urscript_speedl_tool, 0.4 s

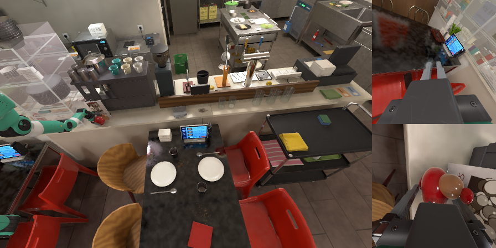R -924 1094 965, -4 91 41, -8 -41 91, 80. L -1359 974 155, -76 43 49, 20 -57 80, 13. Base. Camera 2026, -6 78 62, 100 7 0

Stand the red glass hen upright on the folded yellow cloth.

speedl(in_tool([-0.003, 0.001, 0.008, 0.06, 0.01, 0.00]), a=5) # right
rq_move(0) # right
speedl(in_tool([0.000, 0.000, 0.000, 0.00, 0.00, 0.00]), a=5) # left
rq_move(214) # left
set_base([0.000, 0.000, 0.000])
